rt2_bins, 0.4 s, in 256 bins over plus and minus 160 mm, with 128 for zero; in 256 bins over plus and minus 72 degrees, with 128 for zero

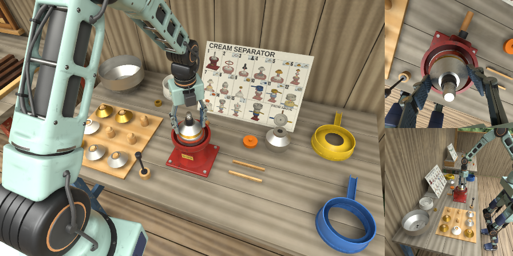R 503 -97 169, 0 1 -100, 50 -87 -1, 79. Base. Camera -82 -286 815, 65 20 -73, 23 -97 -7

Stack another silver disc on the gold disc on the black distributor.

0 128 128 121 128 128 128 124 128 128 128
